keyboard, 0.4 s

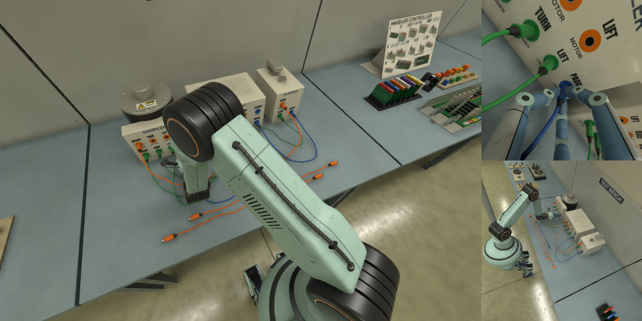R -234 620 491, -36 27 89, 75 -48 45, 10, tips 0 -12 147, 12 7 147, -12 7 146. Base. Head -22 55. Camera 670, 0 82 57, 100 0 0

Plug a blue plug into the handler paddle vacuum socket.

> a2 r1 w1 x10 thumb 0 9 -5 index -12 -6 -8 middle 11 -6 -8
